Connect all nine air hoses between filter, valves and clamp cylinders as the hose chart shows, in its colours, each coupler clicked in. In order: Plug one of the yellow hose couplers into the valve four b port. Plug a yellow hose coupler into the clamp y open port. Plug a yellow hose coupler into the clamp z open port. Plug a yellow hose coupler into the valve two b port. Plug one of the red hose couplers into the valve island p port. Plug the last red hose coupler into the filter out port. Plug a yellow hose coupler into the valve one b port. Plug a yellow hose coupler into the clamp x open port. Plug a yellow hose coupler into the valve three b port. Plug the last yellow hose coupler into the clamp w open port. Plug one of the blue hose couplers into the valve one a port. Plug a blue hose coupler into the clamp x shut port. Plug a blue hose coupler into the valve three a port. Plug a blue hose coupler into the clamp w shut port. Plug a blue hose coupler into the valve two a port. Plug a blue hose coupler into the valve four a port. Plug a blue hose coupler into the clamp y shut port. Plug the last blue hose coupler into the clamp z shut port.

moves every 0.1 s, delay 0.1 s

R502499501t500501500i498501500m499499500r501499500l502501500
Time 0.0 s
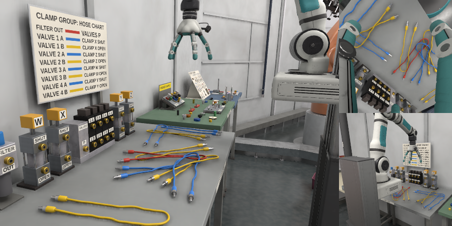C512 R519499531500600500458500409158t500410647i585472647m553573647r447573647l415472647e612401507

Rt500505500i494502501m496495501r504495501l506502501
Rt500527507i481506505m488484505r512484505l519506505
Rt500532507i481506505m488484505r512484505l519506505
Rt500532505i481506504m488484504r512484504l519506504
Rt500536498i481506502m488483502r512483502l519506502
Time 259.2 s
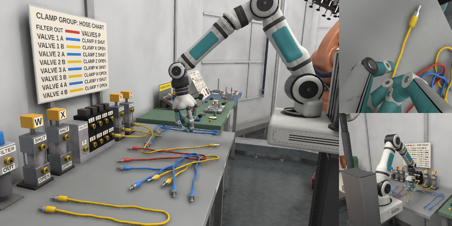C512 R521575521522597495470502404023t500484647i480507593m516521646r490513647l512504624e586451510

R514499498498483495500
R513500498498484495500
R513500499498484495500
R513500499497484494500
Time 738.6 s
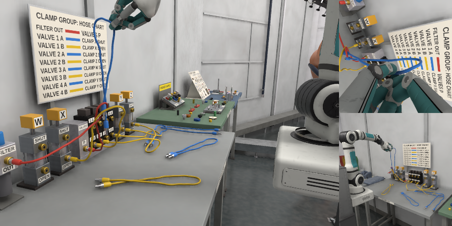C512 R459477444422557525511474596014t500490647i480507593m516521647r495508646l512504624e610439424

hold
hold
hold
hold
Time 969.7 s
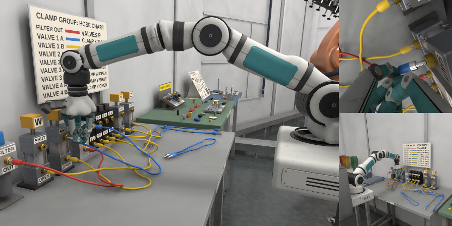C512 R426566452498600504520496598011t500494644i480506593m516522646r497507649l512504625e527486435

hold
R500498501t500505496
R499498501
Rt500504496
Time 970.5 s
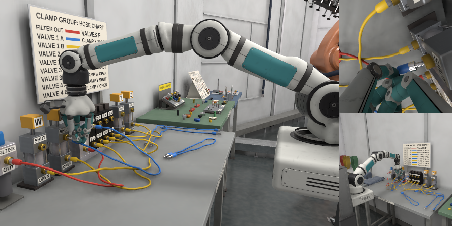C512 R425566453498600504520496598009t500496641i480506593m516522646r496505648l512504625e526487436

Rt500513489
Rt500513490
hold
Rt500511491
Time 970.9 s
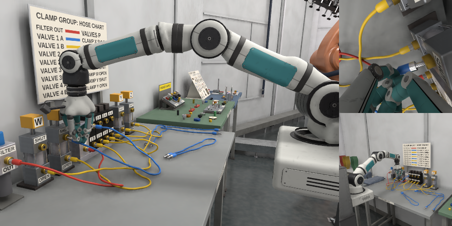C512 R425566453498600504520496598008t500498640i480506593m516522646r496507649l512504624e526487436

Rt500509492
Rt500486504
hold
Rt500486503
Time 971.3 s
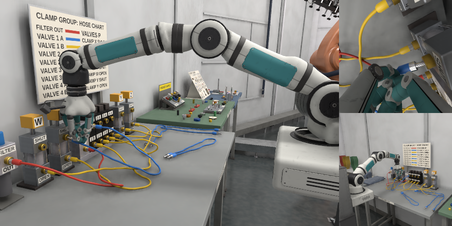C512 R425566453498600504520496598010t500493641i480506593m516522646r496504647l512504624e526488436

Rt500486502
Rt500497499r503496498
Rt500505498
Rt500509498r503495498
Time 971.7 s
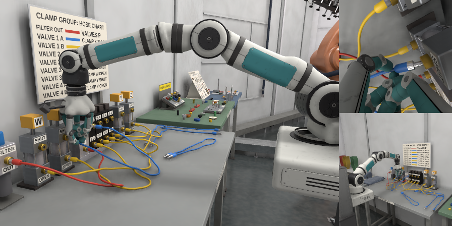C512 R425566453498600504520496598018t500479644i480506593m516522646r496501646l512504624e526487436

Rr503496498
Rt500502501r504496498
Rt500502500r504495497
Rt500501501
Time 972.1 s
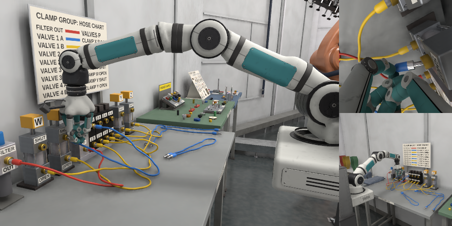C512 R425566453498600504520496598013t500487643i480506593m516522646r497500647l512504624e526487436

Rt500500501r504494497
Rt500499501
Rt500503499r496507502
Rt500503499r496507502
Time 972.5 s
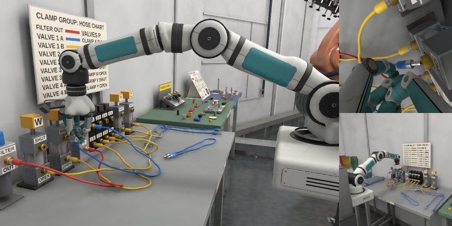C512 R424566453498600504520496598012t500486644i480506593m516522646r497499647l512503624e526487436

Rt500502500r497508502
Rt500500501r496508502
Rt500499502r496507502
Rr496507501
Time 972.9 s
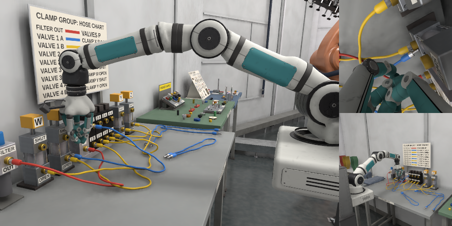C512 R425566453498600504520496598016t500489644i480506593m516522646r493508649l512503624e526487436

Rr496506501
Rr498504500
Rr500501498
Rr501498497
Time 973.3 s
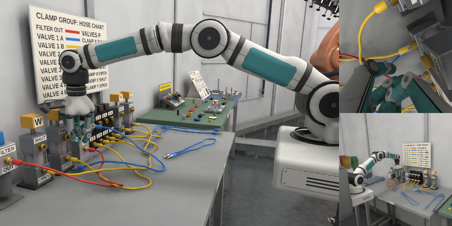C512 R425566453498600504520496598021t500488645i480506593m516522646r490514650l512503624e526487436

Rr502497497
Rt500499501
Rt500498501
hold
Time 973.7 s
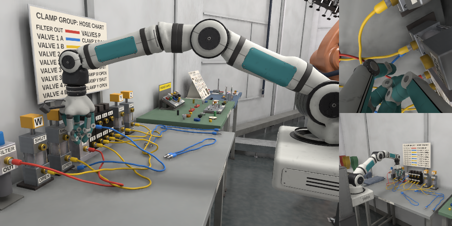C512 R425566453498600504520496598019t500487646i480506593m516522646r492511647l512503624e526487436

hold
R502501500
R502502500t500501499
R501502500
